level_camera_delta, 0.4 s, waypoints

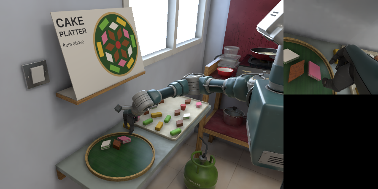R -61 594 888, -5 100 -2, -42 -1 91, 25, tips 15 19 124, 15 75 126, 7 44 74, -10 40 66, -21 39 60. Base. Camera 666, 0 42 91, 100 -1 0

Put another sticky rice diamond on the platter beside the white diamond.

R648499572495501510501t500500500m500500500r500500500l500500499 B500500500
